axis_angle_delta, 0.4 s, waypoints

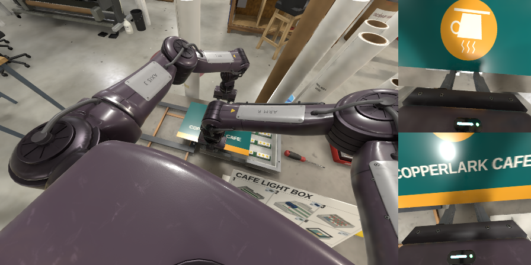R 356 129 970, 9 2 -100, 25 -97 1, 45. L 612 197 970, -9 -3 -100, -25 97 -1, 42. Base. Head 32 60. Camera 111 50 1567, 42 25 -87, 52 -85 1

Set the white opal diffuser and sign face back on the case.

right position: 0.6 -0.8 0.2; rotation: 0.76 -0.59 -0.26 0.8
left position: 0.1 -1.0 0.0; rotation: 0.52 0.82 -0.22 0.8
base: 2.6 -9.7 -0.2
